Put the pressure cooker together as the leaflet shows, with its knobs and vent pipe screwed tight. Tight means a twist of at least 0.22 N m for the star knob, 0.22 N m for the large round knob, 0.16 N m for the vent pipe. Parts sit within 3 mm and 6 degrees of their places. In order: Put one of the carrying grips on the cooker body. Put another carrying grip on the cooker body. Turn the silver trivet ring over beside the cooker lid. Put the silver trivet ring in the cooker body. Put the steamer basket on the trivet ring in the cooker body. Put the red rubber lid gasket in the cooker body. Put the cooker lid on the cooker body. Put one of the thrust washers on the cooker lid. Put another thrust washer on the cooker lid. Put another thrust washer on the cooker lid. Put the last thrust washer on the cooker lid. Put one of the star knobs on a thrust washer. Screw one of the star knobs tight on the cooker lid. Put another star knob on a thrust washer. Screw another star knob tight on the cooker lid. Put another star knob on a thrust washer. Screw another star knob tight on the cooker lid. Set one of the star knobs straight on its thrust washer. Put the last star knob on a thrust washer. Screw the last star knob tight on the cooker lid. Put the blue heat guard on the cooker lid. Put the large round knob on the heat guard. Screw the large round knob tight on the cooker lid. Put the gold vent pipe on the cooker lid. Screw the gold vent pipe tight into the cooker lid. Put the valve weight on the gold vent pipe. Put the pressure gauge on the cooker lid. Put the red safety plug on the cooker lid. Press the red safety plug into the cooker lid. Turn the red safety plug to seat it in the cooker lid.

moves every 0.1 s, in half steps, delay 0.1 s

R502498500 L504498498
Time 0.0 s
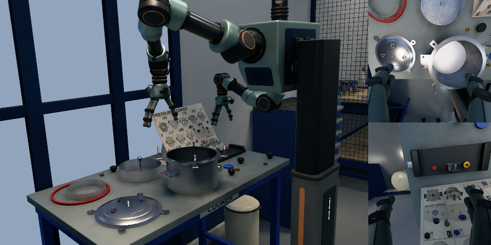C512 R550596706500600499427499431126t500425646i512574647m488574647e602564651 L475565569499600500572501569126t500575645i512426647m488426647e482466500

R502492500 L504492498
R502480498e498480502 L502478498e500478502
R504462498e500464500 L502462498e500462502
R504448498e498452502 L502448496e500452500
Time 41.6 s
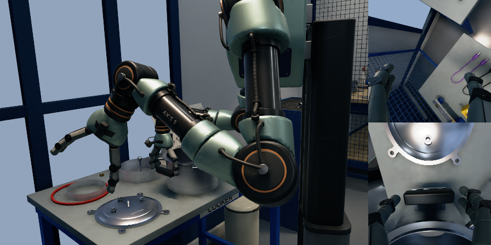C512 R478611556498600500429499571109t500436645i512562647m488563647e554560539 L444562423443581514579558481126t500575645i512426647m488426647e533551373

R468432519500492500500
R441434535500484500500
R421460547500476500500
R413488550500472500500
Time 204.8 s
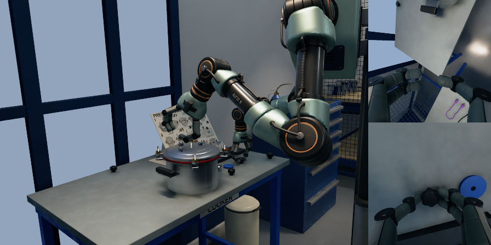C512 R567635650500600499413499451029t500477645i512523647m488522646e624551600 L492562492449581528571559461025t500522630i512480631m488480630e566552421

R500492498t500510497i500490497m500492498
R500480498i500490498
R500464498m500493499
R500450498500496500500
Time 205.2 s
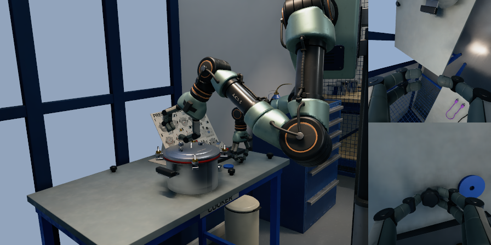C512 R567634650500600499413499451027t500477645i512522646m488521646e625552600 L492562492449581528571559461025t500522630i512480631m488480630e566552421

R493434493498486500500
R481418488500472500500
R462410477500456500500t500511497i500489497m500493498
R447416463500444500500t500513496i500488496m500491497
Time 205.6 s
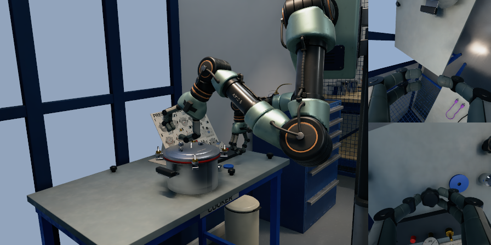C512 R565621649500600499419499442027t500477645i512522646m488521646e628551601 L492562492449581528571559461025t500522630i512480631m488480630e566552421

R436428456500436500500t500515495i500487496m500490497
R428440453498430500500i500486496
R420448455498424500500
R418454454500420500500
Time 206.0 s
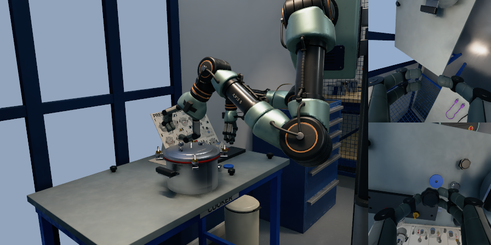C512 R551605641500600498452499412027t500478645i512522646m488521646e619552598 L492562492449581528571559461025t500522630i512480631m488480630e566552421

R418458452500420500500
R418458450500420500500
R416456450500422500500
R416456450500424500500
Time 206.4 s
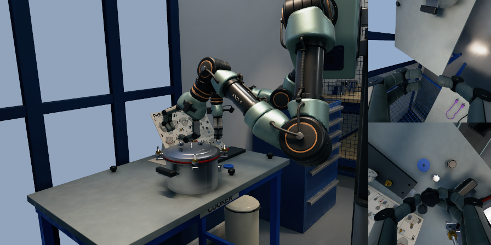C512 R533597631501600499509498400026t500478645i512522646m488521646e602549591 L492562492449581528571559461025t500522630i512480631m488480630e566552421

R418458450502432500500
R420458451502442500500
R424460453500454502500t500512496i500488496m500492497
R435466462500466502500t500510497i500490497m500493498
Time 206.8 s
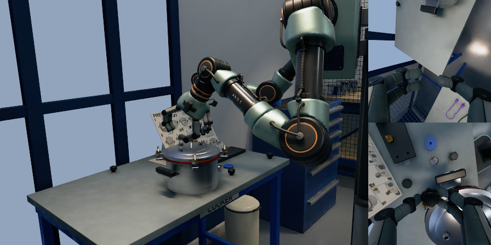C512 R515588620502600500555499417026t500478645i512522646m488521646e586542584 L492562491449581528571559461025t500522630i512480631m488480630e566552421

R452480474500480500500
R473496486500492500500
R489502493500496502500m500494498
hold
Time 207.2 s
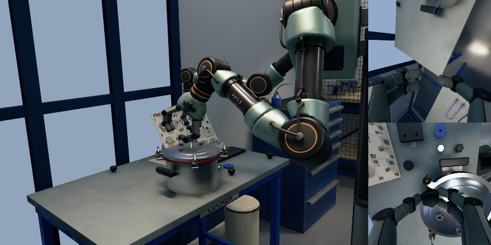C512 R503584614502600500568499427027t500477645i512522646m488521646e577535582 L492562491449581528571559461025t500522630i512480631m488480630e566551421

hold
hold
hold
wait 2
R504500500
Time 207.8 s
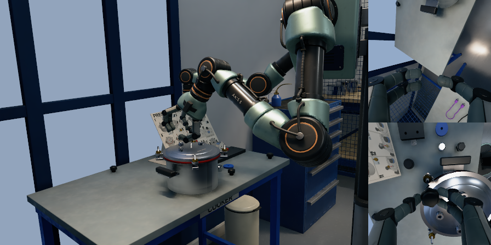C512 R503584613501600500569499428027t500477645i512522646m488521646e577535581 L492562491449581528571559461025t500522630i512480631m488480630e566551421

hold
hold
hold
R509504511
R516510524
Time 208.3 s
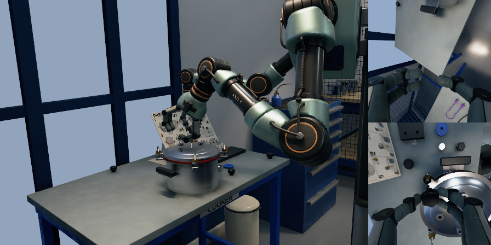C512 R503585613501600500569499428027t500477645i512522646m488521646e577535581 L492562491449581528571559461025t500522630i512480631m488480630e566551421

R516516524
R513516517
R507514509
R504508502
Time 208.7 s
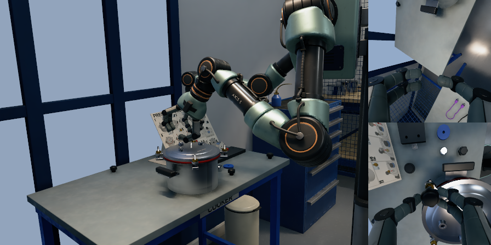C512 R505588618501600500569499428027t500477645i512522646m488521646e578536584 L492562492449581528571559461025t500522630i512480631m488480630e566551421

R502506500
R502508498
R504510500
R504512502
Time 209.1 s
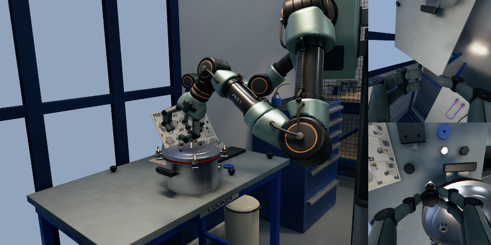C512 R505590618502600500569499428027t500477645i512522646m488521646e579536584 L492562491449581528571559461025t500522630i512480631m488480630e566551421

R504514502
R502514502
hold
hold
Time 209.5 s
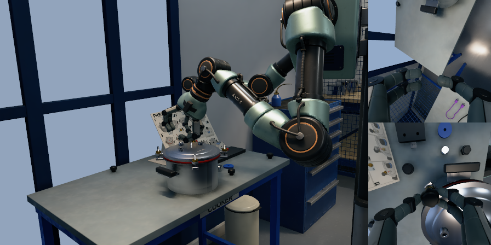C512 R505593618502600500569499428027t500478645i512522646m488521646e579536584 L492562491449581528571559461025t500522630i512480631m488480630e566551421

R504500502t500512497i500488497m500492498
Rt500513496i500487496m500490497
R504500502500502500500t500514495
R504500502500514500500t500512496i500488496m500491497
R504500502500532500500t500511497m500492498
R506498503500566500500t500510497i500489497
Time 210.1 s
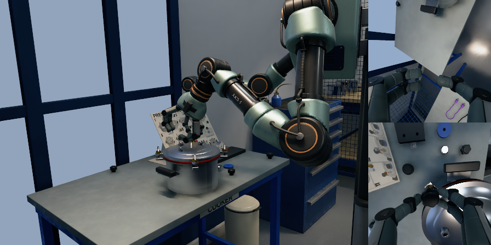C512 R505593618502600500566499425027t500478645i512522646m488521646e579536584 L492562491449581528571559461025t500522630i512480631m488480630e566551421

R506498503500600500500t500509497i500490497m500493498
R506498503500614500500
R506498503500620500500m500494498
R506498501500618500500t500509497i500491497
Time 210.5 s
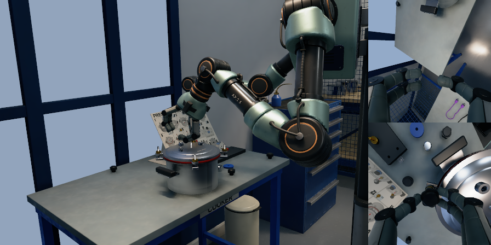C512 R506593619501600499510499400027t500477645i512522646m488521646e579536584 L491562491449581528571559461025t500522630i512480631m488480630e566551421

R506498501500618500500
R506498499500620500500
R506498499500622500500
R506498499500620500500
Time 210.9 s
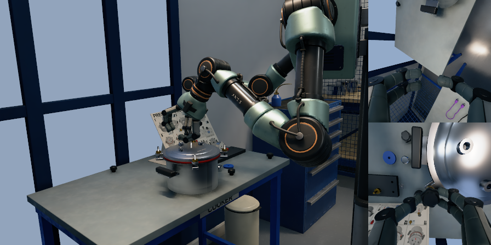C512 R507593619500600499431499428027t500478645i512522646m488521646e579537584 L492562491449581528571559461025t500522630i512480631m488480630e566551421

R504498498500618500500
R504498496500616500500
R504498496500618500500
R502498498500618500500
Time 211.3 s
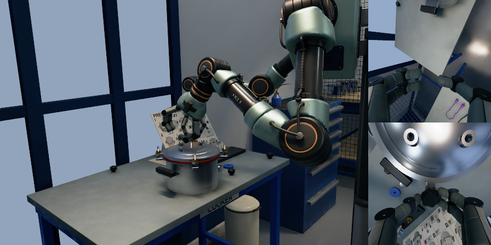C512 R508593618499600499400500506027t500478645i512522646m488521646e580537584 L492562491449581528571559461025t500522630i512480631m488480630e566551421

R502498498500612502500
R502498498500574502500
Rt500507498i500492498m500496499
Rt500505498i500493498m500497499
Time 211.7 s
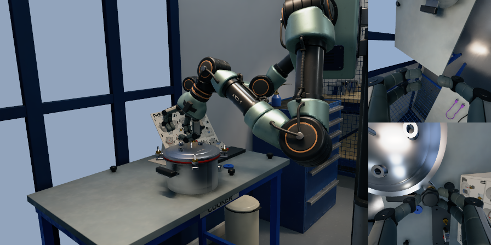C512 R508593617498600500430499571027t500477645i512522646m488521646e580537584 L492562491449581528571559461025t500522630i512480631m488480630e566551421

R502498500500500500500
hold
R502496500500502500500m500497500
R502498500500514500500
R502498498500530500500
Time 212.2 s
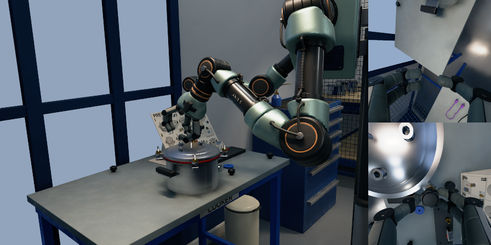C512 R508593617498600499431499573028t500477645i512522646m488521646e580537584 L492562491449581528571559461025t500522630i512480631m488480630e566551421

R502498498500562500500
R502498498500592500500
R502498498500610500500
R502498500500610500500
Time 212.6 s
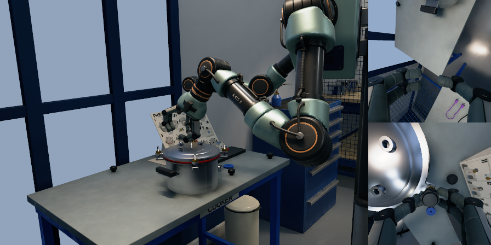C512 R508593617499600500468499595028t500477645i512522646m488521646e580537584 L492562491449581528571559461025t500522630i512480631m488480630e566551421

R502498500500612500500
R502498500500610500500
R502498500500610500500
R502498502502614500500
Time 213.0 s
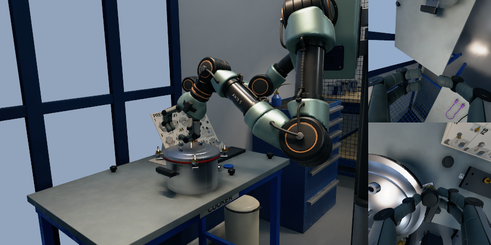C512 R507593616499600501545499589028t500476645i512522646m488521646e579537584 L492562491449581528571559461025t500522630i512480631m488480630e566551421

R502498502502610500500t500508498m500496499
R500498502500612500500t500507498i500495499m500497499
R502498502500612500500
R502498502500606500500
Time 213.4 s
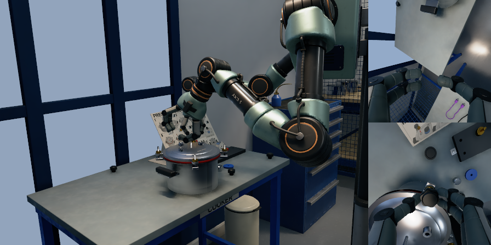C512 R506593616501600501595499530028t500477645i512522646m488521646e579536584 L492562491449581528571559461025t500522630i512480631m488480630e566551421

R502498502500568500500t500507498i500493498m500496499
Rt500506499i500494499m500497499
Rt500507499m500496499
Rt500508498i500493498m500495499
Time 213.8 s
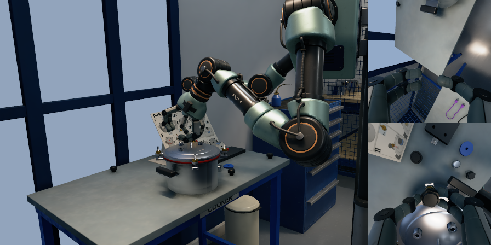C512 R506593617502600501598499480028t500477645i512522646m488521646e579536584 L492562491449581528571559461025t500522630i512480631m488480630e566551421

Rt500506498i500494498m500496499
Rt500502499i500498499m500499499
Rt500499500i500501500m500501500
R504498502500496500500t500497500i500502500m500502500
R504498502500486500500t500496500i500503500m500503500
R504498500500448502500t500496500i500504500m500504500
R504500498500406502500t500496500i500504500m500505500
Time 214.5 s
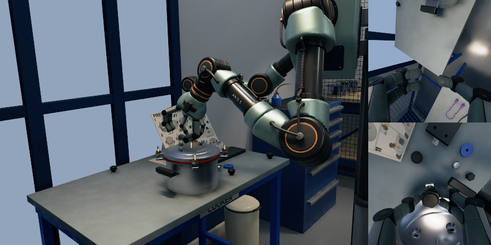C512 R506593617502600501599499484033t500474645i512524647m488524646e579536584 L492562491449581528571559461025t500522630i512480631m488480630e566551421

R504500496500384500500
R502496498500378500500m500502500
R502496498500382500500
R504496498500382500500
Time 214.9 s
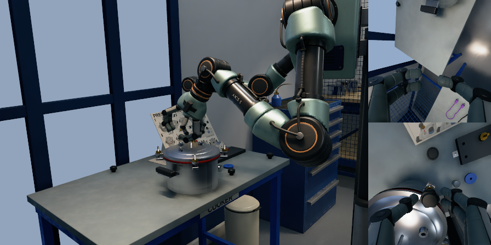C512 R506593617500600501583499556041t500470645i512528647m488529646e579536584 L492562491449581528571559461025t500522630i512480631m488480630e566551421

R504498498500382500500
R504498500500380502500
R504498500500382502500
R506498501500380500500
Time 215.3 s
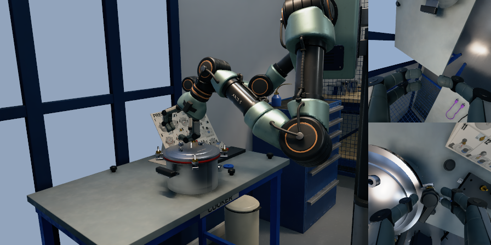C512 R507593616499600501512499599041t500470645i512528647m488529646e579537584 L492562491449581528571559461025t500522630i512480631m488480630e566551421

R506498501500382500500
R504498500500380500500
R504498500500380500500
R504498500500380500500
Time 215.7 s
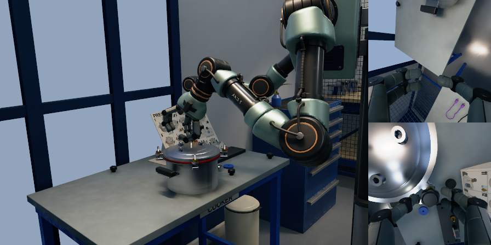C512 R508593617498600500432499573041t500470645i512528647m488529646e580537584 L492562491449581528571559461025t500522630i512480631m488480630e566551421

R504498500500380500500
R504498500500380500500
R502498502500380500500
R502498502500380500500
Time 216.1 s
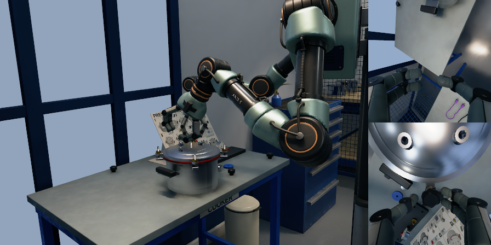C512 R508593618499600499400499496041t500470645i512528647m488529646e580537584 L492562491449581528571559461025t500522630i512480631m488480630e566551421

R502498502500380500500
R502498502500380500500
R502496502500380500500
R502496500500390500500
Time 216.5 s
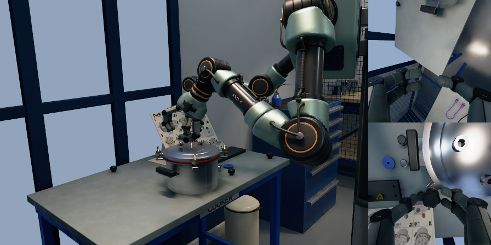C512 R507593619501600498439499421041t500470645i512528647m488529646e580537584 L492562491449581528571559461025t500522630i512480631m488480630e566551421

R502498500500430500500
hold
hold
hold
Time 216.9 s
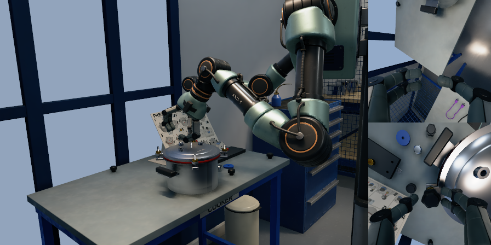C512 R507593619502600499488499401041t500470645i512528647m488529646e579536584 L492562491449581528571559461025t500522630i512480631m488480630e566551421

Rt500505500i500495500m500495500
R502496500500502500500
R502496500500506500500t500505500i500495500m500495500
R502498500500514500500t500505500i500495500m500501500
R504498500500552500500t500505500i500499500m500501500
